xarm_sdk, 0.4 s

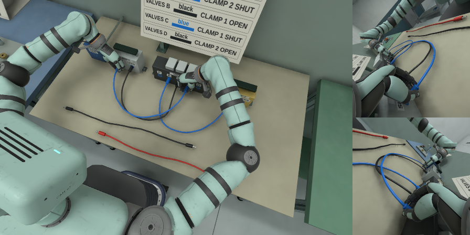R 610 -155 45, -1 0 -100, 7 100 0, 9, tips 12 26 105, 19 47 105, 5 48 105. L 613 163 44, 0 0 -100, 15 99 0, 8, tips 13 -30 104, 19 -52 105, 5 -50 105. Base. Camera 240 -246 687, 35 12 -93, 33 -94 0
right.set_servo_cartesian([610.2, -155.5, 44.5, -179.9, -0.8, 176.1])
right.set_gripper_position(90)
right.move_thumb(11.8, 26.4, 104.8)
right.move_index(19.4, 47.5, 105.3)
right.move_middle(5.2, 47.7, 105.0)
left.set_servo_cartesian([612.6, 163.1, 44.5, -179.9, -0.2, 171.4])
left.set_gripper_position(88)
left.move_thumb(12.7, -29.9, 103.7)
left.move_index(19.3, -52.0, 105.2)
left.move_middle(5.2, -49.8, 104.7)
base.move(0.0, 0.0, 0.0)

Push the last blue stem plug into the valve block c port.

right.set_servo_cartesian([610.3, -155.3, 44.5, -180.0, -0.8, 176.1])
right.set_gripper_position(0)
right.move_thumb(13.4, 44.5, 98.7)
right.move_index(18.0, 38.5, 101.9)
right.move_middle(4.6, 39.0, 101.0)
left.set_servo_cartesian([618.4, 163.0, 44.5, -179.9, -0.2, 171.2])
left.set_gripper_position(0)
left.move_thumb(15.6, -50.7, 94.3)
left.move_index(17.8, -40.5, 101.3)
left.move_middle(4.6, -39.9, 99.9)
base.move(0.1, -0.2, 0.0)
